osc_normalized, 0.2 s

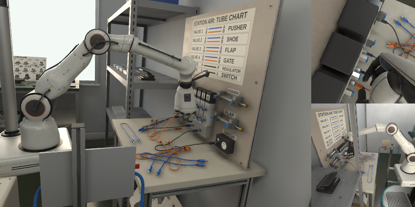R 776 -55 986, 37 70 -61, -15 -61 -78, 10, tips 23 44 155, 25 89 156, 9 62 98, -14 59 85, -31 57 77. Base. Camera 74 -988 1311, 46 85 -24, 88 -46 8

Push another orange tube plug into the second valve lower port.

[-0.104, -0.026, 0.088, -0.057, -0.053, 0.085, 0.85, 0.000, 0.000, 0.000, 0.000, 0.000, 0.000, 0.000, 0.002, 0.014, 0.001, -0.005, 0.036, 0.002, -0.008, 0.029, 0.000, 0.000, 0.000]
